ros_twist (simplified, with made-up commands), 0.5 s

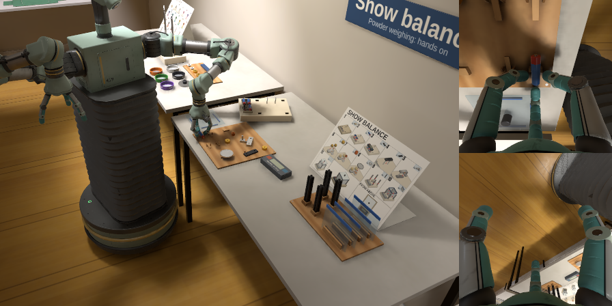R 339 -329 304, 0 0 -100, 0 100 0, 142, tips 0 -82 147, 71 41 147, -71 41 147. L 370 250 17, 0 1 -100, 27 -96 -1, 28, tips 0 22 147, 19 -11 147, -19 -11 147. Base. Camera 1681 -694 1029, -62 53 -58, 64 77 2

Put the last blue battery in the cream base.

right_twist: {linear: {x: 0.000, y: 0.000, z: 0.000}, angular: {x: 0.00, y: 0.00, z: 0.00}}
right_gripper: {position: 0.142}
right_thumb: {thumb_x: 0.000, thumb_y: 0.000, thumb_z: 0.000}
right_index: {index_x: 0.000, index_y: 0.000, index_z: 0.000}
right_middle: {middle_x: 0.000, middle_y: 0.000, middle_z: 0.000}
left_twist: {linear: {x: 0.000, y: 0.000, z: 0.000}, angular: {x: 0.00, y: 0.00, z: 0.00}}
left_gripper: {position: 0.000}
left_thumb: {thumb_x: 0.000, thumb_y: -0.020, thumb_z: 0.000}
left_index: {index_x: -0.016, index_y: 0.011, index_z: 0.000}
left_middle: {middle_x: 0.015, middle_y: 0.010, middle_z: 0.000}
cmd_vel: {linear: {x: 0.000, y: 0.000}, angular: {z: 0.000}}
